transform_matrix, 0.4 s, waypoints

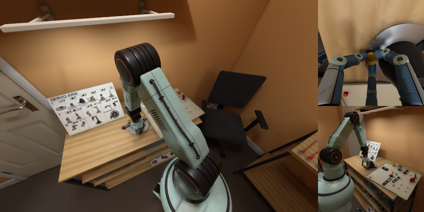R 400 -42 832, 1 0 -100, 66 -75 1, 19, tips 0 -17 146, 18 6 147, -12 10 145. Base. Head -48 48. Camera 23 151 1553, 45 -50 -74, -74 -67 0
matrix: 0.755 0.656 0.010 0.400 0.656 -0.755 -0.001 -0.042 0.007 0.007 -1.000 0.832; gripper: 0.019; thumb: 0.000 -0.017 0.146; index: 0.018 0.006 0.147; middle: -0.012 0.010 0.145
base: 0.000 0.000 0.000
head: -0.839 0.839

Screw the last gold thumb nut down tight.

matrix: 0.764 0.645 0.011 0.402 0.645 -0.764 -0.002 -0.042 0.007 0.009 -1.000 0.833; gripper: 0.000; thumb: 0.001 -0.010 0.142; index: 0.007 0.001 0.141; middle: -0.004 0.003 0.140
